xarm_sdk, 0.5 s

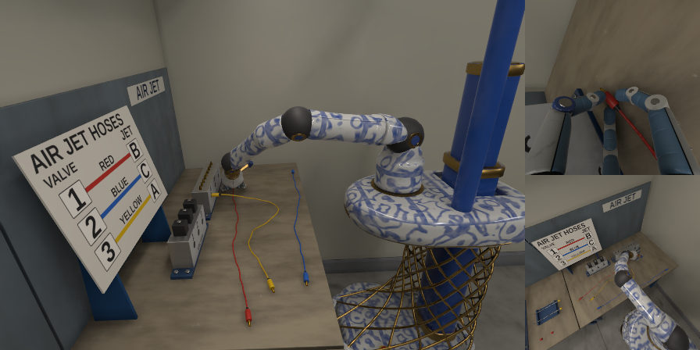R 642 -273 13, 13 -70 -70, -12 69 -71, 20, tips 0 -20 146, 18 3 145, -16 4 144. Base. Camera 448 884 572, 5 -91 -41, -100 -3 -6
arm.set_servo_cartesian([642.3, -273.4, 13.4, -134.6, 0.4, -169.7])
arm.set_gripper_position(120)
arm.move_thumb(0.0, -20.0, 146.3)
arm.move_index(17.6, 2.8, 144.7)
arm.move_middle(-15.7, 3.7, 144.2)
base.move(0.0, 0.0, 0.0)

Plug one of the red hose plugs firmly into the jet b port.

arm.set_servo_cartesian([642.4, -276.3, 1.2, -134.8, 0.2, -169.7])
arm.set_gripper_position(96)
arm.move_thumb(0.0, -15.8, 146.3)
arm.move_index(12.7, 8.4, 146.8)
arm.move_middle(-13.1, 8.2, 146.4)
base.move(0.3, -0.1, 0.0)
